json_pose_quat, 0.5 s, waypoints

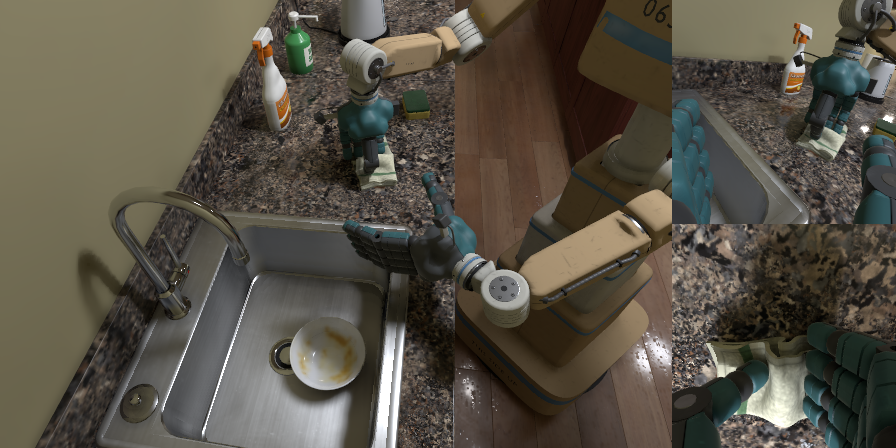R 479 -411 901, -1 -2 -100, -45 -89 2, 37, tips 0 -29 178, 43 33 183, 14 33 183, -14 33 183, -43 33 183. L 591 -168 991, 0 -99 -11, -97 -2 23, 156, tips 0 97 180, 43 -93 183, 14 -93 183, -14 -93 183, -43 -93 183. Camera 974 258 1650, -32 -56 -77, -81 58 -8
{"right": {"position": [0.479, -0.411, 0.901], "rotation": [0.010, 0.973, -0.232, -0.003], "gripper": 0.037, "thumb": [0.000, -0.029, 0.178], "index": [0.043, 0.033, 0.183], "middle": [0.014, 0.033, 0.183], "ring": [-0.014, 0.033, 0.183], "little": [-0.043, 0.033, 0.183]}, "left": {"position": [0.591, -0.168, 0.991], "rotation": [0.524, 0.582, -0.464, 0.414], "gripper": 0.156, "thumb": [0.000, 0.097, 0.180], "index": [0.043, -0.093, 0.183], "middle": [0.014, -0.093, 0.183], "ring": [-0.014, -0.093, 0.183], "little": [-0.043, -0.093, 0.183]}}

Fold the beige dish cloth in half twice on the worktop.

{"right": {"position": [0.479, -0.411, 0.897], "rotation": [0.011, 0.973, -0.232, -0.003], "gripper": 0.022, "thumb": [0.000, -0.022, 0.178], "index": [0.043, 0.026, 0.183], "middle": [0.014, 0.026, 0.183], "ring": [-0.014, 0.026, 0.183], "little": [-0.043, 0.026, 0.183]}, "left": {"position": [0.591, -0.168, 0.992], "rotation": [0.522, 0.583, -0.466, 0.413]}}
